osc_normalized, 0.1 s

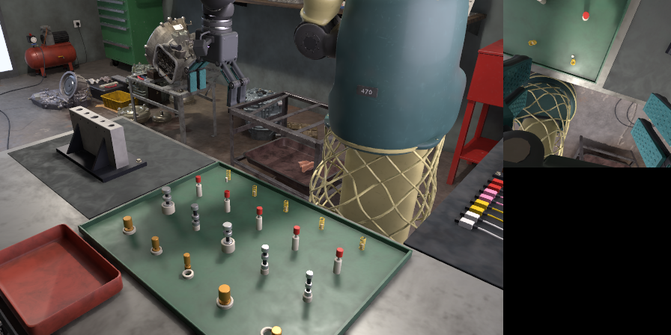R 615 -218 220, 1 -6 -100, -11 -99 6, 112. Camera 1323 344 522, -74 -48 -48, -55 84 0

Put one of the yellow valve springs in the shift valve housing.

[0.007, 0.030, -0.003, 0.026, -0.001, -0.024, -1.00]
